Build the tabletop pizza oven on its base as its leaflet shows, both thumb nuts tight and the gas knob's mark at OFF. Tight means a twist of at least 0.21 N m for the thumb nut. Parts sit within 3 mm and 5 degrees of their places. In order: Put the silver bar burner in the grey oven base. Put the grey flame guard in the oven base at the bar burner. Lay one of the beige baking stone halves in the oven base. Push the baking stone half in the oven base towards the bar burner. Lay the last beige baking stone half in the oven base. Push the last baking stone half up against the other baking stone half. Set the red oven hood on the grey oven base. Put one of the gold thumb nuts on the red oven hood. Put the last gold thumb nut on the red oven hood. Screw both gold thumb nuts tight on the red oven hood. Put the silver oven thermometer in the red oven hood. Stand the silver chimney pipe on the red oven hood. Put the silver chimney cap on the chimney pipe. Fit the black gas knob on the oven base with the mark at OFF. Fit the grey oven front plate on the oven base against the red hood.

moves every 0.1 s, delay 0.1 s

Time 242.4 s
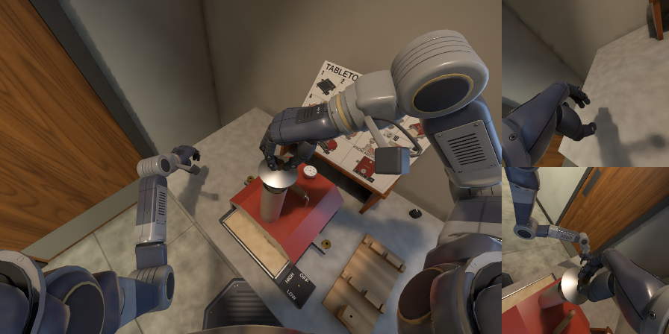C553 R514575307488599506404487526008t515533625i524555625m506558625r490543556l478542551e605575292 L441656368504598520483521404039t515480624i524426625m506426625r490459566l479461559e441632259 E500553

R500505498
R500505498
R500504498
R499504498
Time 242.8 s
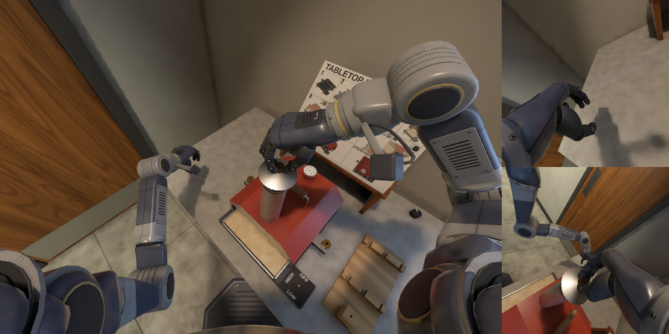C553 R514578307488599506404487526008t515533625i524555625m506558625r490543556l478542551e606578291 L441656368504598520483521404039t515480624i524426625m506426625r490459566l479461559e441632259 E500553

R499504498
R499504498i499496499m500490495
R499504498
R500502498
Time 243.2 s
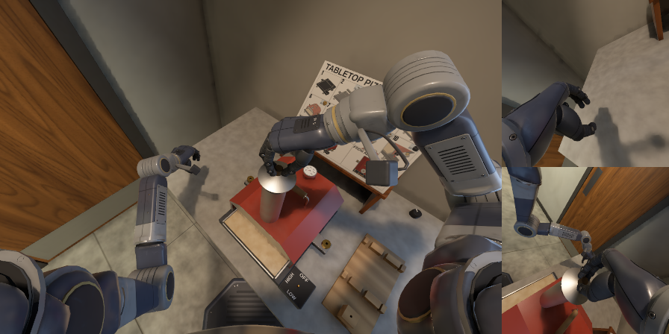C553 R514580306488599506404487526008t515533625i524555625m506558625r490543556l478542551e606579291 L441656368504598520483521404039t515480624i524426625m506426625r490459566l479461559e441632259 E500553

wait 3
R500501498t499507498i499498499m500495497
Rt500499500i500499500m500499500
Rt500498500i500502500m500501500
Rt500497500i500503500m500503500
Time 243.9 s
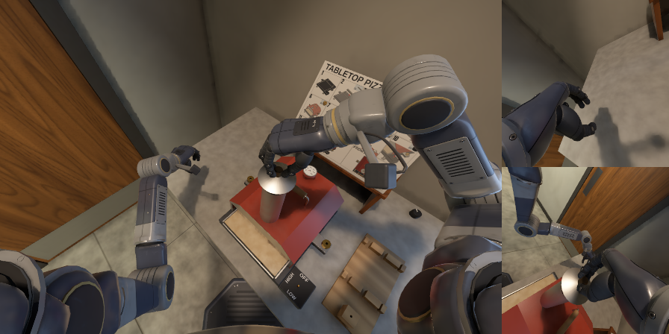C553 R514580306488599506404487526011t515531625i524556626m506559626r490543556l478542551e606579290 L441656368504598520483521404039t515480624i524426625m506426625r490459566l479461559e441632259 E500553

Rt500497500i500504500m500504500
Rt500494500i500510500m500508500r500499502l500499501
Rt500487500i500515500m500515499r501496504l500498505
R499499499t500487500i500517500m500518499r500499505l500499504
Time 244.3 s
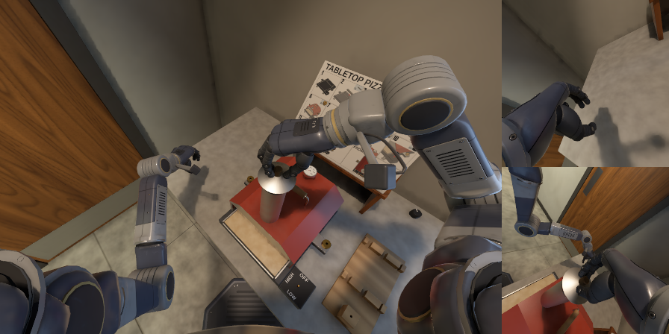C553 R514580306488599506404487526023t515526625i524563625m506565626r490543557l478541551e606580290 L441656368504598520483521404039t515480624i524426625m506426625r490459566l479461559e441632259 E500553

Rm500511500r500499503l501498504
Rr500501504l501499504
Rr500500504l501499504
Rm500499500
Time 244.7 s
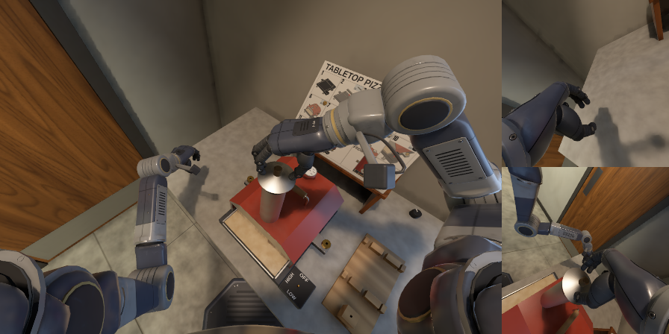C553 R514580306488599506404487526048t515515625i524578626m507579625r490541562l479539557e606580291 L441656368504598520483521404039t515480624i524426625m506426625r490459566l479461559e441632259 E500553

Rr500500502
Rl500500501
R501493499r500499501
R502482499r500499501e501484505
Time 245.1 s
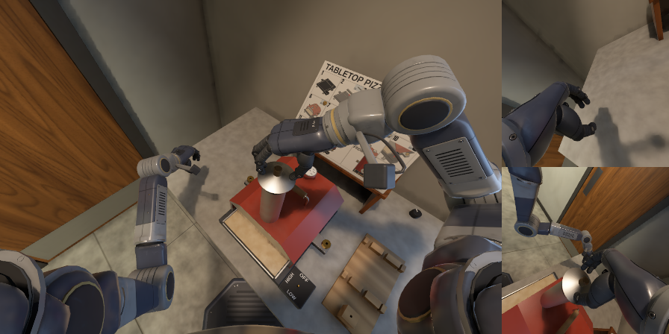C553 R514579306488599506404487526048t515515625i524578626m506579625r490541565l479539560e606579291 L441656368504598520483521404039t515480624i524426625m506426625r490459566l479461559e441632259 E500553

R510474500500503500500
R524473501500508500500
R538479503499512500500
R548489504498515500500
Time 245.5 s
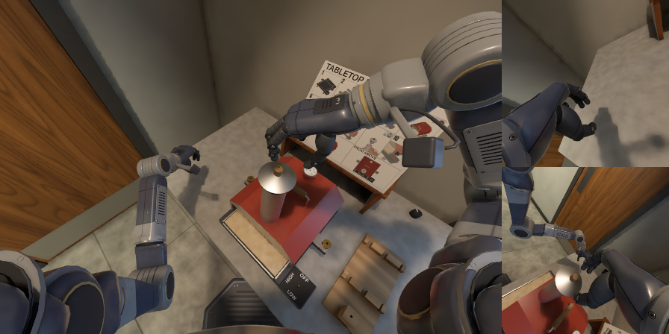C553 R527568308489599507409487539048t515515625i524578626m506579625r490540566l479539560e611572287 L441656368504598521483521404039t515480624i524426625m506426625r490459566l479461559e441632259 E500553

R552500505498516500500e522513460
R551509505499516499500e518519457
R549516505499516499500e512525458
R548521506499515499500e506529459
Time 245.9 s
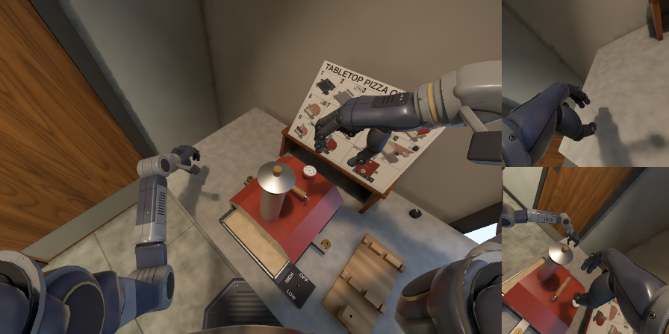C553 R549573310491599507422488561048t515515625i524578626m506579625r490540566l479539560e618581268 L441656368504598520483521404039t515480624i524426625m506426625r490459566l479461559e440632259 E500553

R547523507499515499500e501529461
R545525506499516499500e497528463
R543527505498516499500e493527465
R542528504499516500500e490526468
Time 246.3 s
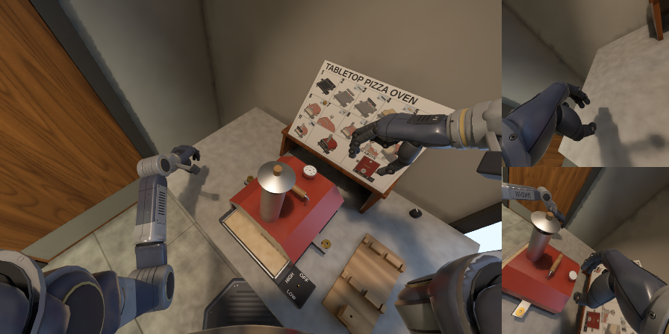C553 R569585313492599507438490578048t515515625i524578626m506579625r490540566l479539560e617594251 L441656368504598521483521404039t515480624i524426625m506426625r490459566l479461559e440632259 E500553

R541529503499516499500e487526470
R541530503499516499500e484524474
R541530503499516499500e483522476
R541531503499516499500e483520480
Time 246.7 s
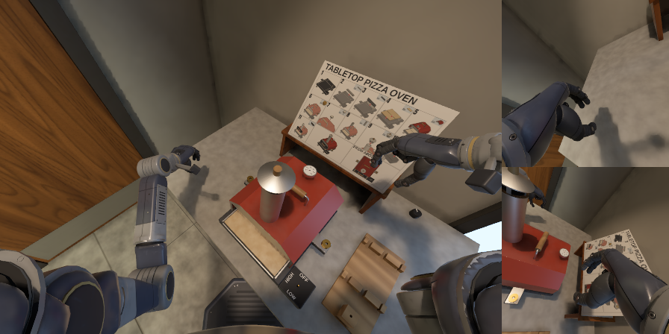C553 R586597315494600507457491590048t515515625i524578626m506579625r490540566l479539560e610606239 L441656368504598521483521404039t515480624i524426625m506426625r490459566l479461559e440632259 E500553

R542530503499515499500e484516484
R542528503499515499500e486513487
R542528503499516499500e486513492
R543528503499516499500e482518502
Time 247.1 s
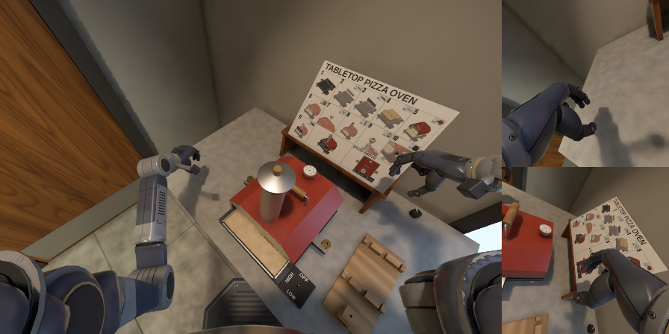C553 R607612317496600506482493598048t515515625i524578626m506579625r490540566l479539560e603612233 L441656368504598520483521404039t515480624i524426625m506426625r490459566l479461559e440632259 E500553

R543528503499516500500e479520511
R543527503499516500500e484514509
R543527504499516499500e489510508
R542528505499516499500e491508510
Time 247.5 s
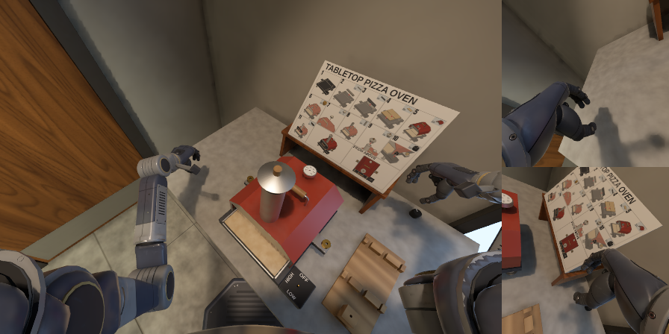C553 R627625319497600505507496600048t515515625i524578626m506579625r490540566l479539560e596619237 L441656368504598520483521404039t515480624i524426625m506426625r490459566l479461559e440632259 E500553

R541529506499516499500
R541530507499516499500
R539531508499516499500
R538531510500516499500
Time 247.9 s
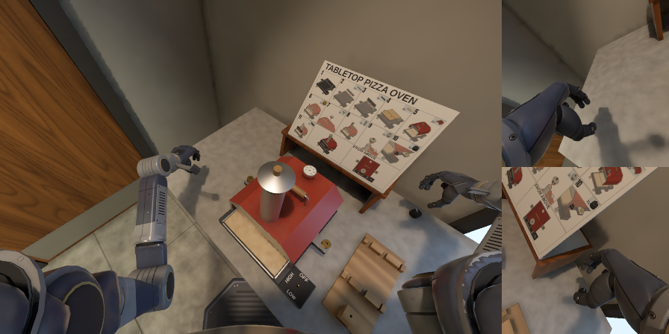C553 R644639322497600503530498595048t515515625i524578626m506579625r490540566l479539560e595620240 L441656368504598521483521404039t515480624i524426625m506426625r490459566l479461559e440632259 E500553

R536533511500516499500
R534536510499516499500
R532538509499516498500
R529539508500516498500
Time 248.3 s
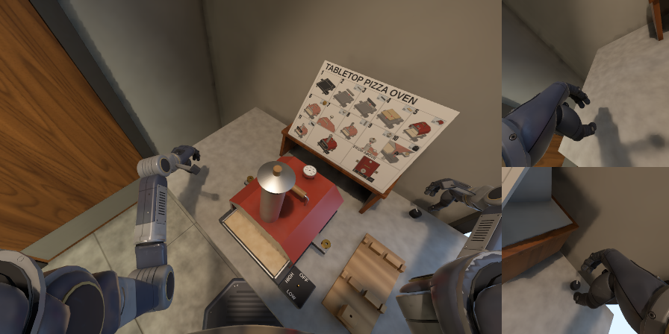C553 R660657326498600501552500585048t515515625i524578626m506579625r490540566l479539560e596619246 L441656368504598520483521404039t515480624i524426625m506426625r490459566l479461559e440632259 E500553

R526539507500516499500e505496513
R522538506500515499500e506495513
R516533505500512499500e503496514
R510525504500509499500e501496513
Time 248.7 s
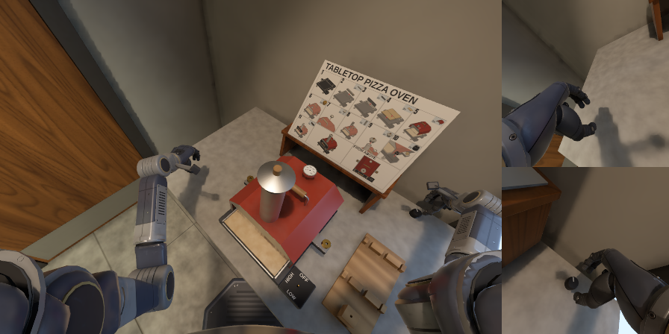C553 R668672327498600500567501574048t515515625i524578626m506579625r490540566l479539560e598616251 L441655368504598520483521404039t515480624i524426625m506426625r490459566l479461559e440632259 E500553

R506515502501506499500
R502505501501503499500
hold
hold
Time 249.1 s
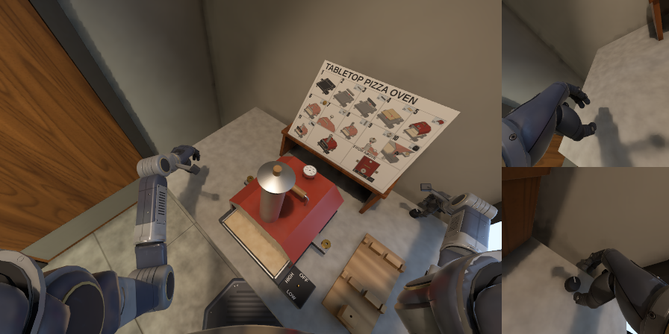C553 R670676328499600500571501571048t515515625i524578626m506579625r490540566l479539560e599616254 L441655368504598521483521404039t515480624i524426625m506426625r490459566l479461559e440632259 E500553

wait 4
R499498500
hold
hold
R499499499
R499501499
R498508499500501500500
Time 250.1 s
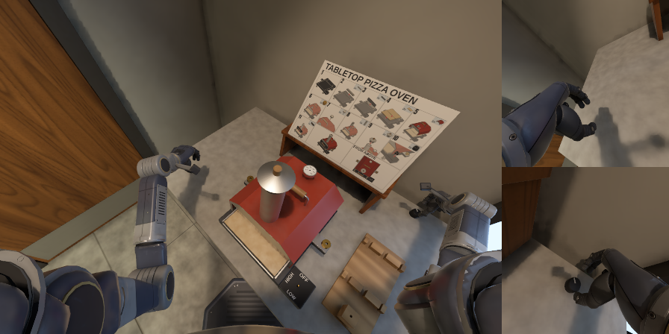C553 R670676328499600500571500570048t515515625i524578626m506579625r490540566l479539560e599616254 L441655368504598520483521404039t515480624i524426625m506426625r490459566l479461559e440632259 E500553

R497515499500502500500
R497518499500502499500
R498516499
R498509499501501500500
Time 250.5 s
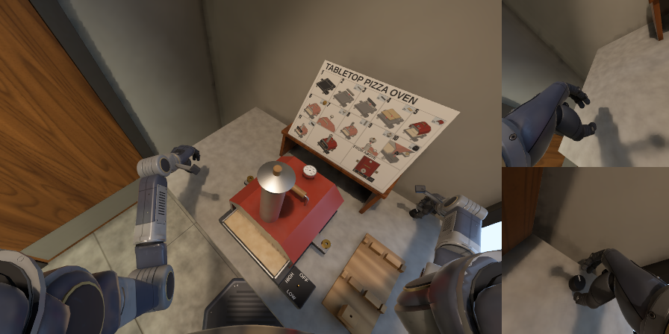C553 R669684328500600500573500569048t515515625i524578626m506579625r490540566l479539560e598616256 L441655368504598520483521404039t515480624i524426625m506426625r490459566l479461559e440632259 E500553

R499501499
hold
hold
Rt500505500i500495500m500496500
Rt500506500m500495500
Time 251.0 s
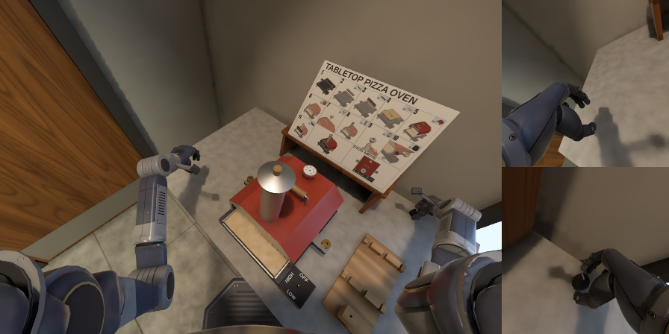C553 R669685328499600501573500568048t515515625i524578626m506579625r490540566l479539560e597617256 L441655368504598521483521404039t515480624i524426625m506426625r490459566l479461559e440632259 E500553

R499499499i500494500m500495500
Rt500505500i500494500m500495500
Rt500505500i500494500m500495500
Rt500505500i500494500m500495500
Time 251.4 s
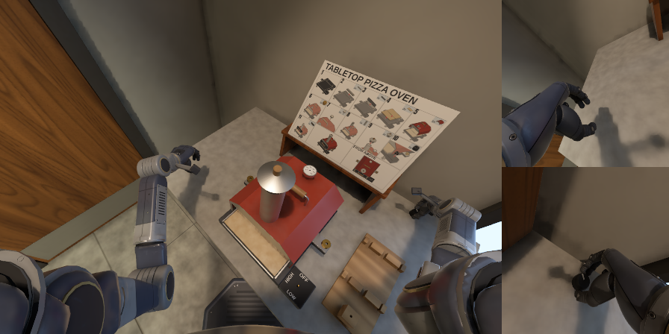C553 R669685328499600501573500568033t515522625i524569626m506571625r490540566l479539560e597617256 L441655368504598520483521404039t515480624i524426625m506426625r490459566l479461559e440632259 E500553

Rt500501500i500499500m500495500
Rm500495500
Rt501509498i499495499m500498499
Rt502522494i498489497m499493497r500500498l500501498
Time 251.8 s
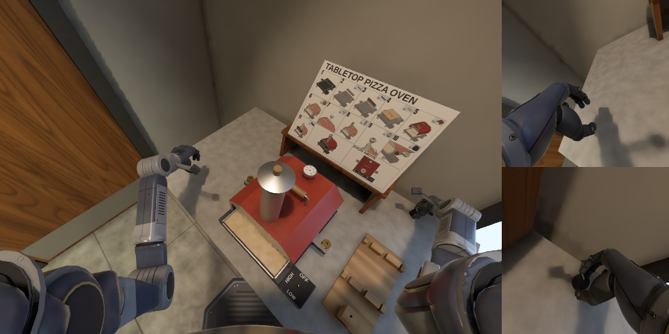C553 R669685328500600501573500568031t515522625i524568626m506567626r490540566l479539560e597617256 L441655368504598520483521404039t515480624i524426625m506426625r490459566l479461559e440632259 E500553

Rt502526492i498487496m499491496r500500497l501500497
Rl501500497
Ri498487496m500490496r500500497l501501497
Rt502524493i498486496r500500497l501500497
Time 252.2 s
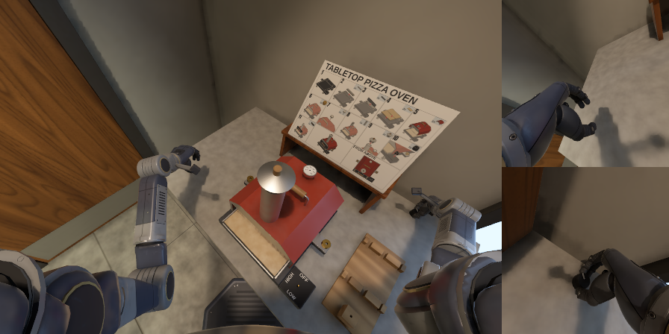C553 R669685328499600501573500568028t515525624i524568625m506568625r490540562l479539556e597617256 L441655368504598520483521404039t515480624i524426625m506426625r490459566l479461559e440632259 E500553

Rm500489496l500500498
Rt502525492r500500497l500500498
R499497499t502526492i498485496l500500498
R499488499r500501497l500501498
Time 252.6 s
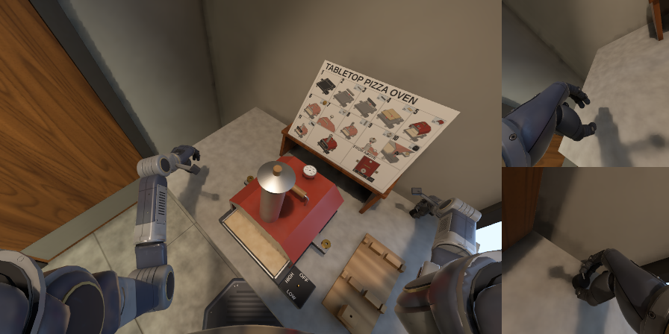C553 R669684328499600501573500568027t515525624i524567626m506567625r490540559l479540553e597617255 L441655368504598520483521404039t515480624i524426625m506426625r490459566l479461559e440632259 E500553

R499478497t502527491m500488495l500501498
R499473484t502528491
R499472471i498484495r499501499l500501499
R499474467t503530490m500487495
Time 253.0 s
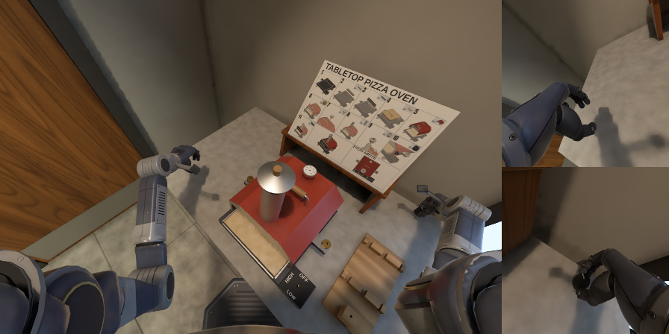C553 R669676324500600501573500568027t515525624i524567626m506567625r490541557l479541552e595620249 L441655368504598520483521404039t515480624i524426625m506426625r490459566l479461559e440632259 E500553

R499478470t503532488i497483494m500486494r499502499e495505481
R500483476
R500486482
R499492490
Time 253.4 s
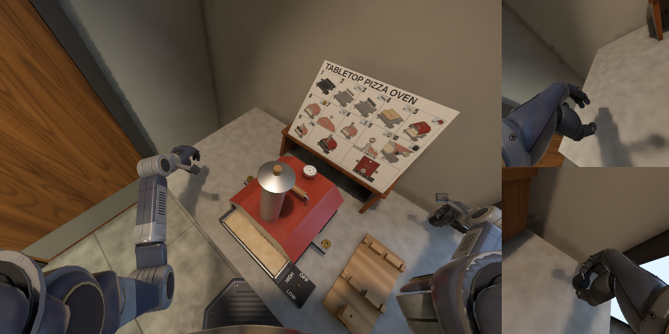C553 R669666311500600501573500568027t514525624i524567625m507567625r490543556l478541551e592622242 L441655368504598520483521404039t515480624i524426625m506426625r490459566l479461559e440632259 E500553

R499497497
hold
hold
hold
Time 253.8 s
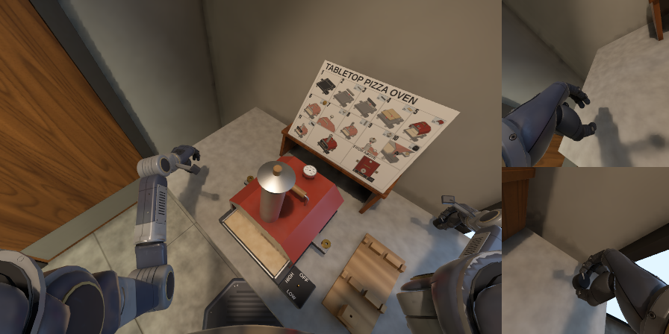C553 R669666311500600501573500568027t514525624i524567625m507567625r490543556l478541551e592622242 L441655368504598520483521404039t515480624i524426625m506426625r490459566l479461559e440632259 E500553

B499506497
B497517491
B495528485
B494538480
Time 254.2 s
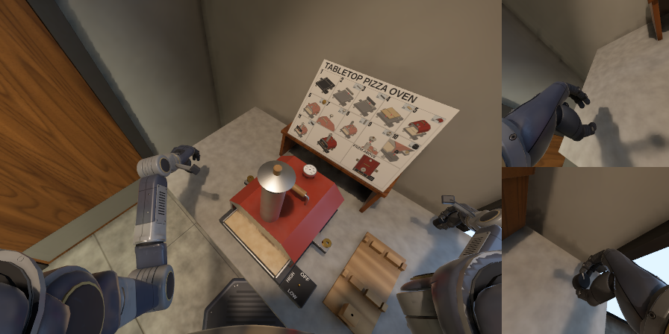C553 R667667311499600500573500568027t514525624i524567625m507567625r490543556l478541551e588622240 L440655368504598520482521404039t515480624i524426625m506426625r490459566l479461559e436632259 E500553

B493548476
Rt504531489 B492555472
B491559469
B491562467
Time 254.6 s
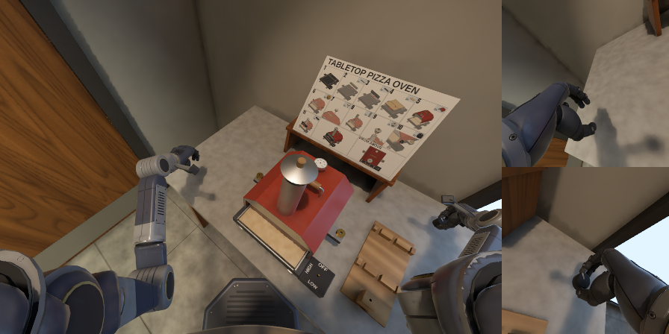C553 R668666311500600501573500568027t515525624i524567625m507567625r490543556l478541551e592622242 L441656368504598520483521404039t515480624i524426625m506426625r490459566l479461559e440632259 E500553

B491563466
B491562467
B491558470
B492552473
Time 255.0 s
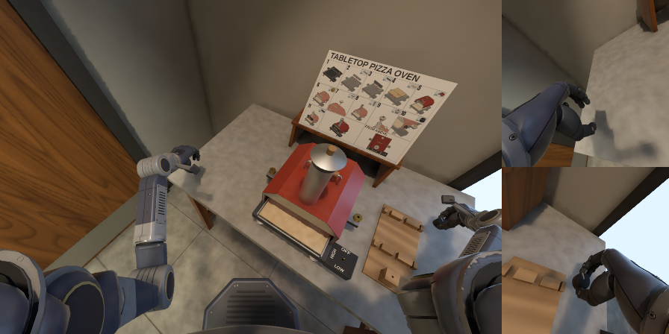C553 R669665311500600501573500568027t515525624i524567625m507567625r490543556l478541551e593622242 L442655369504598521483521404039t515480624i524426625m506426625r490459566l479461559e441632260 E500553

B493544477
B495535481
B496524487
B498512493
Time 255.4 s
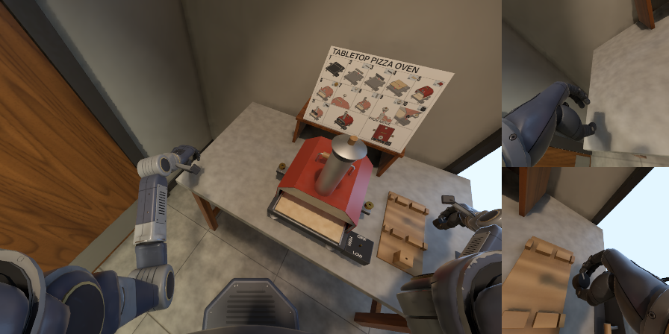C553 R669665311500600501573500568027t515525624i524567625m507567625r490543556l478541551e593622242 L442656369504598521483521404039t515480624i524426625m506426625r490459566l479461559e441632260 E500553

hold
hold
hold
hold
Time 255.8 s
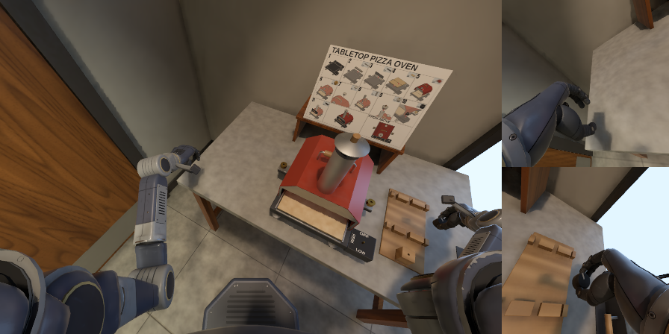C553 R668666311499600501573500568027t515525624i524567625m507567625r490543556l478541551e591622242 L441655368504598520482521404039t515480624i524426625m506426625r490459566l479461559e440632259 E500553

hold
R483496496500502500500
R468496493500505500500
R458495490500507500500
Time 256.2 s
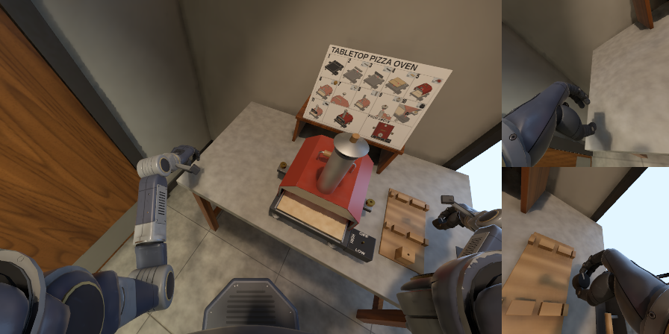C553 R662665309499600501575500566027t515525624i524567625m507567625r490543556l478541551e586625240 L441655368504598520483521404039t515480624i524426625m506426625r490459566l479461559e440632259 E500553

R451493490500507500500
R448491489500507500500e447518501
R448489488500508500500
R448488488499508500500
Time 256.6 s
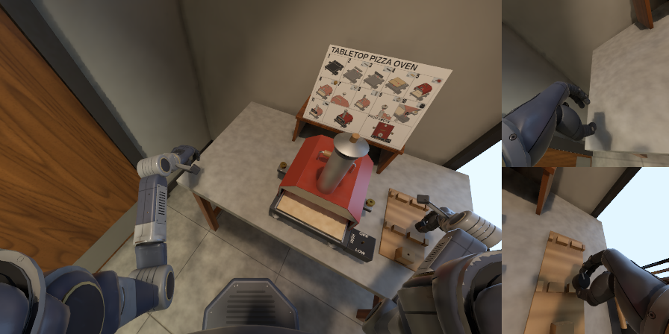C553 R643662306500600501582499558027t515525624i524567625m507567625r490543556l478541551e563633240 L441655368504598520483521404039t515480624i524426625m506426625r490459566l479461559e440632259 E500553

R449487488499508500500
R449486488500507501500
R450485487500507501500
R450487488499508501500
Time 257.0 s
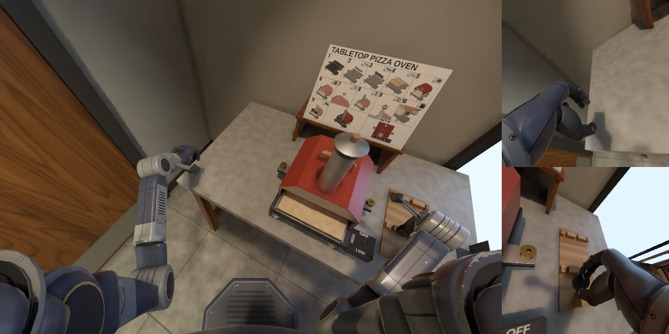C553 R621656301500600501588499548027t515525624i524567625m507567625r490543556l478541551e540633240 L441655368504598520483521404039t515480624i524426625m506426625r490459566l479461559e441632259 E500553

R450490489499508500500e448487495
R453495490500507500500e447482493
R459501491500506501500e453479491
R468508493500505501500
